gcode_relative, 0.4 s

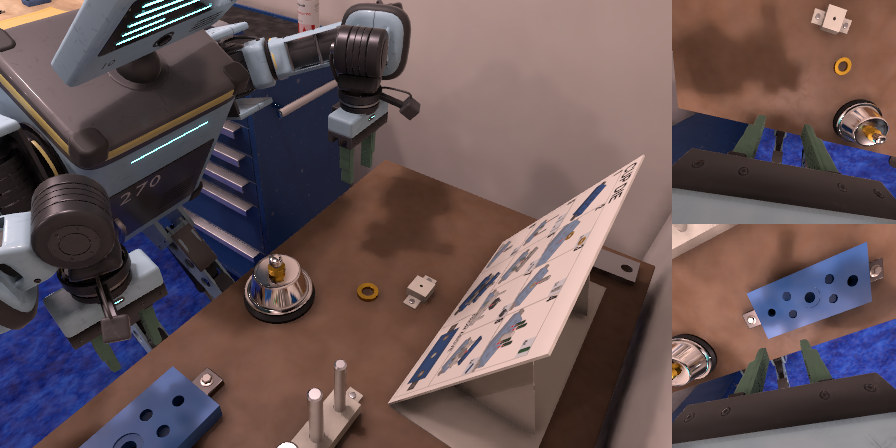R 428 -290 132, 0 0 -100, -16 -99 0, 44. L 461 168 162, 0 0 -100, 0 -100 0, 50. Base. Camera 836 -423 638, -44 61 -66, 81 58 0

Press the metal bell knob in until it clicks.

M2
